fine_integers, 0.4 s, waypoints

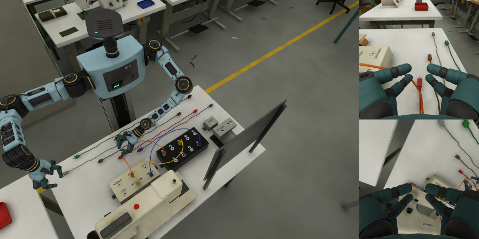R 390 -522 297, 21 15 -97, -57 82 0, 20, tips 19 -19 109, 19 18 108, -19 21 131, -19 -21 131. L 330 -197 108, -3 -87 -50, -100 4 -1, 24, tips 19 20 109, 19 -20 109, -19 -21 131, -19 21 131. Base. Camera 959 -329 1306, -41 38 -83, 61 79 6
38964,-52155,29680,-8647,27557,1149,2005,1857,-1871,10877,1857,1754,10769,-1857,2094,13111,-1857,-2132,13106,33002,-19726,10845,15449,-16117,9016,2370,1856,1980,10913,1857,-2010,10930,-1857,-2143,13093,-1857,2126,13091,0,0,0

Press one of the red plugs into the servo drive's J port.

38978,-52161,29665,-8650,27559,1128,2069,1857,-1881,10883,1857,1750,10854,-1857,2088,13116,-1857,-2136,13098,33032,-20318,5257,15602,-16001,9038,2343,1857,1992,10919,1857,-1971,10932,-1857,-2165,13098,-1857,2117,13030,-8,8,0
